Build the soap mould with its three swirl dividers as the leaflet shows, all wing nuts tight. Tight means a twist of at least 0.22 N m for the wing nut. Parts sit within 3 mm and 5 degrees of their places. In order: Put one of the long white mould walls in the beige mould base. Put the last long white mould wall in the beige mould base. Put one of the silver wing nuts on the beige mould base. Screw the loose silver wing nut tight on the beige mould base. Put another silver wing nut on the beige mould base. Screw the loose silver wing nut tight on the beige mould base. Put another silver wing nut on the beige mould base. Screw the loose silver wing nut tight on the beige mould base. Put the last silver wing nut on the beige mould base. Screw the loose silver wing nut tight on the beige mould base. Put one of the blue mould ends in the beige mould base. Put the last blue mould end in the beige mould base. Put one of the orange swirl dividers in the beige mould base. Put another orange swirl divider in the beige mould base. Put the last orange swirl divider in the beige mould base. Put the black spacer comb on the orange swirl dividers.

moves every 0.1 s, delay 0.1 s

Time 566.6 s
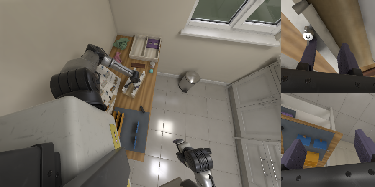C569 R557659223500600500534500406094e566617142 L488718355500600500455500589042e428616359 E570569

L498500481500492499500
L485501480500492499500
L482501482500492500500
L491501484499492501500
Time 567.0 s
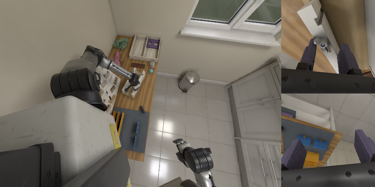C569 R557659223500600500534500406094e566617142 L485718349501600500444500583042e425617357 E570569

L501500491500494500500
L503500497
hold
hold
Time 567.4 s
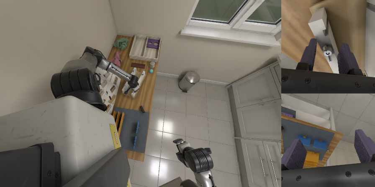C569 R557659223500600500534500406094e566617142 L484718345500600500439500579042e424618356 E570569

L500500500500500500460
L500500500500500500460
L500500500500500500460
hold
L500500500500500500460
hold
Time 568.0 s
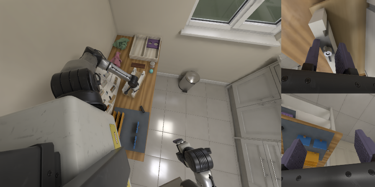C569 R557659223500600500534500406094e566617142 L484718345500600500439500579027e424618356 E570569

hold
hold
hold
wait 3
L500500500500508500500
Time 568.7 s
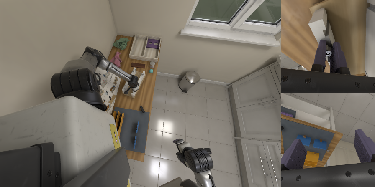C569 R557659223500600500534500406094e566617142 L485718345500600500439500579012e424618356 E570569

L500500500500517500500
L500500500500524500500
L500500500500528500500
L500500500500530500500
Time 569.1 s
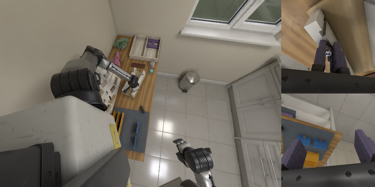C569 R557659223500600500534500406094e566617142 L485718345500600500452500588012e425617357 E570569

L500500500500530500500
L500500499500529500500
L500500499500529500500
L500500499500530500500
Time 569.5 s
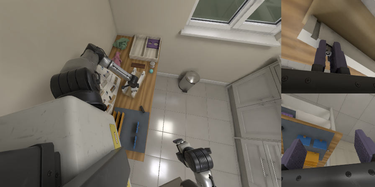C569 R557659223500600500534500406094e566617142 L484718345500600500494500600012e427615359 E570569

L500500499500530500500
L500500499500530500500
L500500499500530500500
L500500498500527500500
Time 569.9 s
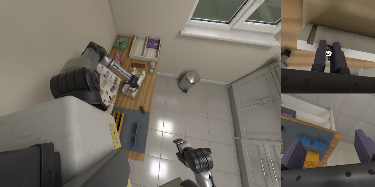C569 R557659223500600500534500406094e566617142 L485718345500600500536500593012e429613361 E570569

L500500498500522500500
L500500498500514500500
hold
hold
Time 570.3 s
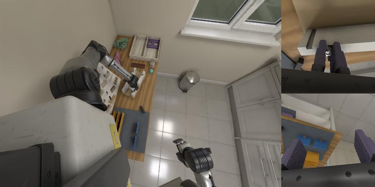C569 R557659223500600500534500406094e566617142 L485718345500600500565500576012e431612362 E570569

L500500499500500500500
hold
hold
hold
L500500500
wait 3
L500500500500500500522
hold
hold
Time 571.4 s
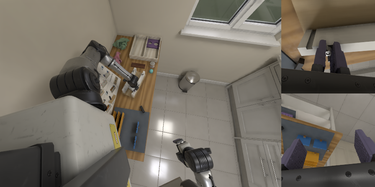C569 R557659223500600500534500406094e566617142 L485718346500600500566500575012e431612362 E570569

hold
hold
hold
hold
